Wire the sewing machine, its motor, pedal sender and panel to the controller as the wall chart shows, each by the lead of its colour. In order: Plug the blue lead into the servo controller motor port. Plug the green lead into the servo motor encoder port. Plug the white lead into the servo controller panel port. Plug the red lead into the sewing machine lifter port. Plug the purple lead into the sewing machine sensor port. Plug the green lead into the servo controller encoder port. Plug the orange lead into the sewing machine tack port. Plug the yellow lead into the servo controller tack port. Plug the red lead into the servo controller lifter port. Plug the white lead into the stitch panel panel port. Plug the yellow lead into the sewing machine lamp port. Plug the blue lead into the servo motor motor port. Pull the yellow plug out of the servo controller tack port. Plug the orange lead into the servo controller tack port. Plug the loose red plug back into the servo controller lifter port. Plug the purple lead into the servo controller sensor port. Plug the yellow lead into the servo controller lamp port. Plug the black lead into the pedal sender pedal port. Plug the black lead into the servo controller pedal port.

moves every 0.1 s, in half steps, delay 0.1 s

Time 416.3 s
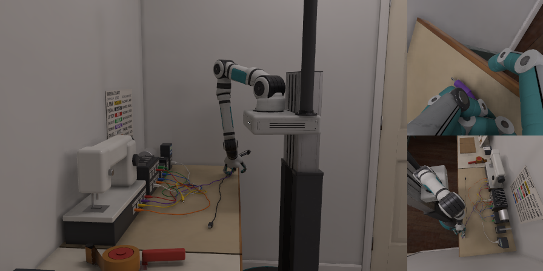C509 R545634769517574566448563443043t500525612i537488646m484481581r477531646l470490648e526487740

R509482500
R496470500502498501500
R489476500500486504500
R488490503499476508500
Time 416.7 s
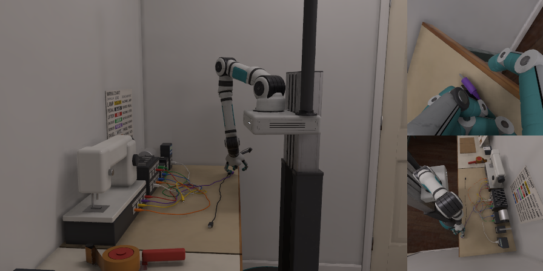C509 R544630769513574566450563441043t500525613i537488646m484481580r477531646l470490648e529483740

R491498505497470512500
R490500507499470513500
R489498504499470513500
R488498503499468513500
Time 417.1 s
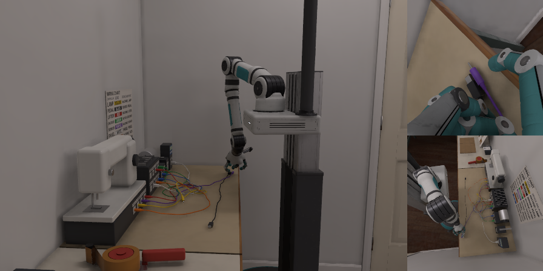C509 R541630770493575566459558430042t500525612i537488646m484481581r477531646l470490648e539483745

R489498506499468513500
R490500507497470512500
R494498504499482508500
R498498499500492504500
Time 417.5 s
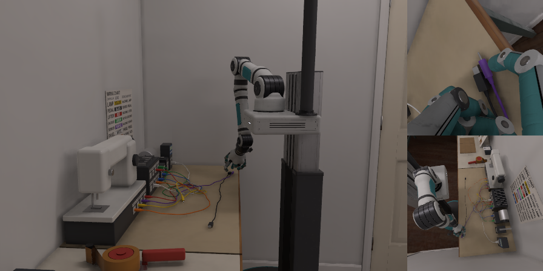C509 R539630771475574562469554422043t500525613i537488646m484481581r477531646l470490648e550483749

hold
hold
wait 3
R499498497
hold
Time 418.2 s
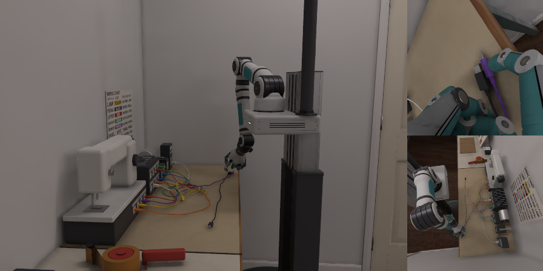C509 R539630771474574562469554422042t500525613i537488646m484481581r477531646l470490648e551483749

hold
hold
R490500493500514504500
R479500488499526508500
R473498486498530510500
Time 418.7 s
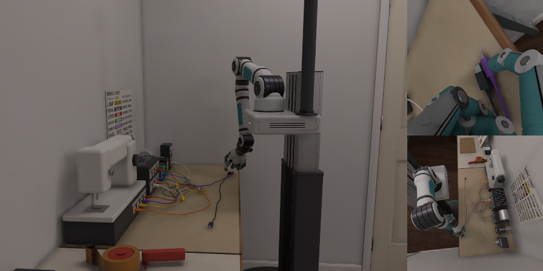C509 R537630770476574563463553424042t500525614i537488646m484481580r477531646l470490648e545484748

R474496489499532513500
R476498489499532513500
R475498491500532511500
R475498491500530511500
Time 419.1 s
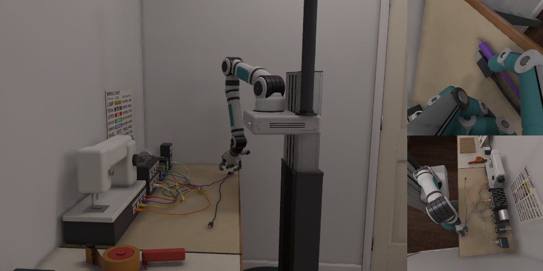C509 R533630769484573566445549432042t500525613i537488646m484481581r477531646l470490648e535484744

R474498489500530511500
R476498489500532511500
R478498490498530510500
R485502493499518506500
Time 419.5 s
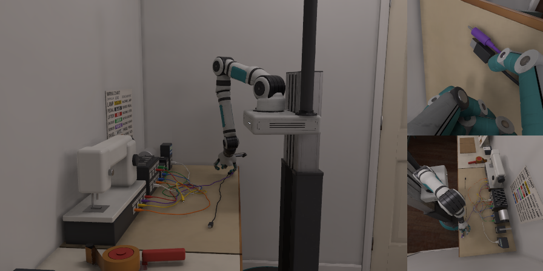C509 R527629767494572569425542449042t500524614i537488646m484481581r477531646l470490648e521483734

R495508496
R501512498
R502514501
R500514500
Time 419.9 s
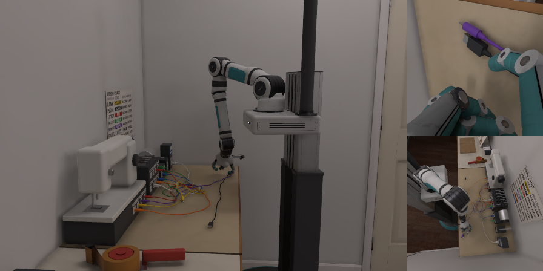C509 R526632766497573569422541453042t500524613i537488646m484481581r477531646l470490648e519486734

R501512498
R494506499
R485500500
R479498502
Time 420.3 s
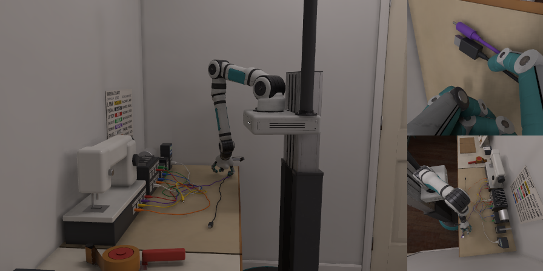C509 R525634766497573569422541453042t500524613i536487646m484481581r477531646l470490648e518488734

R479498502
R480498500
R480498500
R479498502
